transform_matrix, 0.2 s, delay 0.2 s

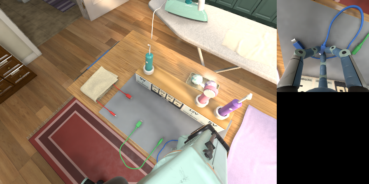R 502 -263 27, 0 0 -100, 36 93 0, 13, tips 0 -16 147, 11 7 144, -13 9 145. Base. Camera 379 -141 661, 37 25 -89, 51 -86 -3
matrix: -0.932 0.363 0.003 0.502 0.363 0.932 -0.001 -0.263 -0.003 0.000 -1.000 0.027; gripper: 0.013; thumb: 0.000 -0.016 0.147; index: 0.011 0.007 0.144; middle: -0.013 0.009 0.145
base: 0.000 0.000 0.000

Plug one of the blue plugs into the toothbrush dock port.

gripper: 0.031; thumb: 0.000 -0.027 0.146; index: 0.021 0.012 0.146; middle: -0.022 0.014 0.146
